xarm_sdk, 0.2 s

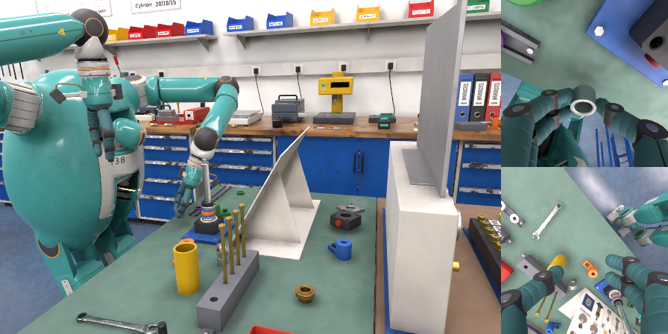R 323 -276 308, 0 0 -100, -77 64 0, 48, tips 0 -33 145, 12 33 147, -12 32 146. L 290 32 50, -35 -21 -91, 51 -86 0, 21, tips 0 20 145, 12 -19 146, -12 -18 146. Base. Camera 843 -850 457, -33 91 -26, 94 33 -4
right.set_servo_cartesian([322.8, -276.2, 307.9, 179.9, 0.2, -129.5])
right.set_gripper_position(326)
right.move_thumb(0.0, -33.4, 145.5)
right.move_index(11.5, 32.6, 146.8)
right.move_middle(-11.5, 31.7, 146.4)
left.set_servo_cartesian([290.4, 31.9, 49.8, -179.9, 24.1, 30.7])
left.set_gripper_position(144)
left.move_thumb(0.0, 19.8, 145.0)
left.move_index(11.5, -19.4, 146.2)
left.move_middle(-11.5, -18.0, 146.2)
base.move(0.0, 0.0, 0.0)

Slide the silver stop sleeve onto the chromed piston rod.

right.set_gripper_position(324)
right.move_thumb(0.0, -33.4, 145.3)
right.move_index(11.5, 32.5, 146.7)
right.move_middle(-11.5, 32.3, 146.5)
left.set_servo_cartesian([294.5, 29.8, 83.8, -179.9, 24.1, 33.2])
left.set_gripper_position(45)
left.move_thumb(0.0, 6.8, 140.0)
left.move_index(11.5, -8.4, 143.2)
left.move_middle(-11.5, -9.3, 143.3)
base.move(-0.1, -0.1, 0.0)
